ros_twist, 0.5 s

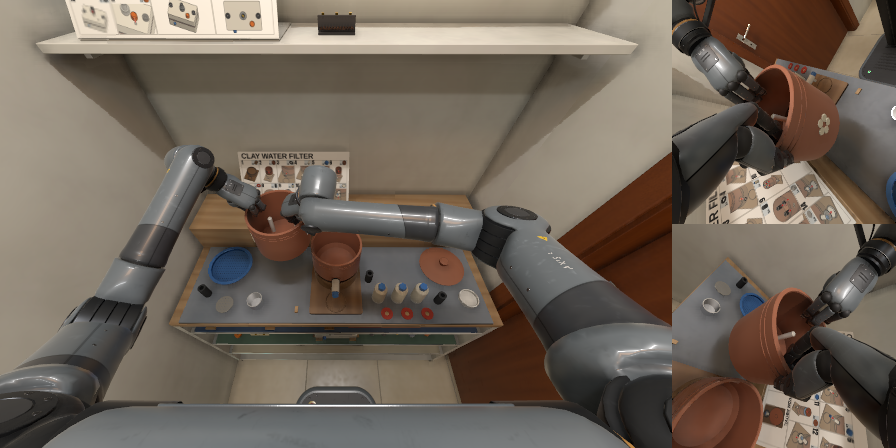R 567 97 365, 28 -23 -93, 31 94 -13, 1, tips 17 37 123, 24 55 124, 6 56 124, -14 62 120. L 610 263 366, 36 5 -93, 21 97 13, 1, tips 16 -39 124, 24 -56 125, 6 -57 124, -14 -42 56. Base. Head 0 50. Camera 130 1 876, 64 0 -77, 0 -100 0

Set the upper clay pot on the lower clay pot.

right_twist: {linear: {x: 0.040, y: -0.089, z: 0.004}, angular: {x: 0.00, y: 0.00, z: 0.46}}
right_gripper: {position: 0.000}
right_thumb: {thumb_x: 0.000, thumb_y: 0.000, thumb_z: 0.000}
right_index: {index_x: 0.000, index_y: 0.000, index_z: 0.000}
right_middle: {middle_x: 0.000, middle_y: 0.000, middle_z: 0.000}
right_ring: {ring_x: 0.000, ring_y: 0.000, ring_z: 0.000}
left_twist: {linear: {x: -0.039, y: -0.070, z: 0.004}, angular: {x: 0.00, y: 0.00, z: 0.46}}
left_gripper: {position: 0.000}
left_thumb: {thumb_x: 0.000, thumb_y: 0.000, thumb_z: 0.000}
left_index: {index_x: 0.000, index_y: 0.000, index_z: 0.000}
left_middle: {middle_x: 0.000, middle_y: 0.000, middle_z: 0.000}
left_ring: {ring_x: 0.000, ring_y: 0.000, ring_z: 0.000}
cmd_vel: {linear: {x: 0.000, y: 0.000}, angular: {z: 0.000}}
head: {pan: 0.00, tilt: 0.00}
